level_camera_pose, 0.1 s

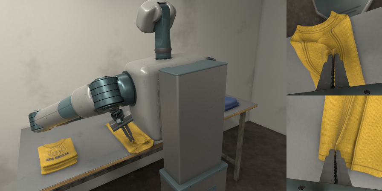R -207 638 1298, 30 94 17, -82 34 -45, 3. L -118 629 1002, 30 94 17, -88 34 -32, 3. Base. Camera 665, -3 34 94, 100 8 0
R448660574530594517418534455003 L470657500530594517412534468003 B500500500

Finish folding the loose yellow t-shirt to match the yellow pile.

R449659575530594517418534455001 L471657500530594517412534468000
